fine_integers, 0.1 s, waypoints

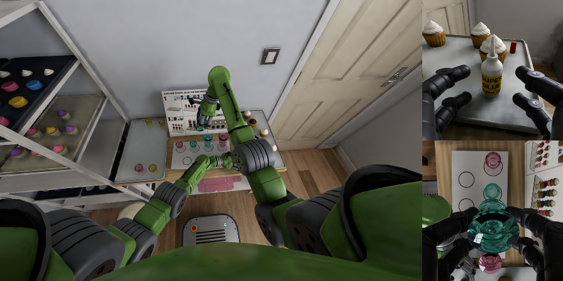R 573 -4 262, 0 31 -95, 100 0 0, 27, tips 18 -22 146, 18 21 145, -18 22 146, -18 -20 146. L 453 -236 42, 13 -96 -24, -99 -13 0, 51, tips 19 34 147, 18 -34 146, -18 -34 147, -18 34 146. Base. Camera 104 -7 811, 54 -5 -84, -9 -100 0
57270,-402,26243,-20567,-20482,-3243,2721,1835,-2222,14567,1842,2100,14548,-1842,2178,14581,-1842,-2026,14551,45277,-23614,4201,14951,-13085,11677,5143,1890,3365,14679,1842,-3378,14646,-1842,-3400,14652,-1842,3385,14630,0,0,0

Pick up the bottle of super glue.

57207,-433,26294,-20483,-20436,-3349,1308,1781,-1030,14161,1842,412,13947,-1842,390,13984,-1842,-481,13993,45596,-25374,3669,14967,-13097,11683,5035,1890,3384,14682,1842,-3346,14670,-1842,-3350,14693,-1842,3412,14634,-36,2,0
